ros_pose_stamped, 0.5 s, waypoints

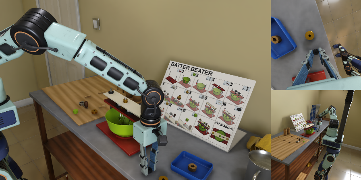R 374 -512 23, 1 1 -100, -99 11 -1, 23. Base. Camera -59 -905 559, 63 67 -39, 73 -68 0
pose: {position: {x: 0.3740, y: -0.5118, z: 0.0227}, orientation: {x: -0.668, y: 0.744, z: 0.000, w: 0.006}}
gripper: {position: 0.0227}
base: {forward: 0.0000, left: 0.0000, turn_left: 0.000}

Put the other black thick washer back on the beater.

pose: {position: {x: 0.4089, y: -0.4629, z: 0.2100}, orientation: {x: -0.669, y: 0.744, z: 0.000, w: 0.002}}
gripper: {position: 0.0000}
base: {forward: -0.0001, left: -0.0002, turn_left: 0.000}
